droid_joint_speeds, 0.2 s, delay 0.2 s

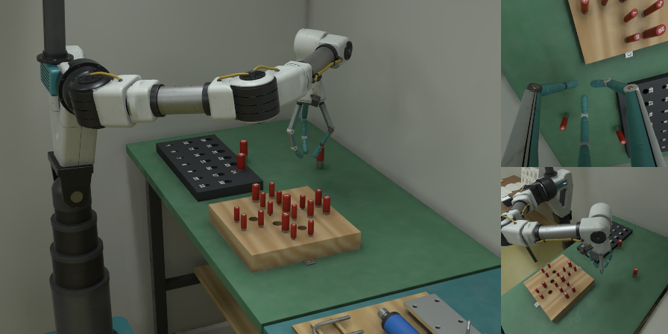R joints 103 45 -94 82 -84 95 84, 592 -219 984, -2 -1 -100, -68 73 1, 30, tips 0 -21 199, 18 11 199, -18 11 200. Torso joints 317. Base. Camera -355 -1986 1819, 37 84 -40, 91 -41 0

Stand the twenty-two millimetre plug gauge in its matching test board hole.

[-0.07, -0.63, 0.01, -0.80, -0.02, -0.02, -0.17, 0.83, 0.000, 0.000, 0.000, 0.000, 0.000, 0.000, 0.000, 0.000, 0.000, 0.000, 0.000, 0.000, 0.00]
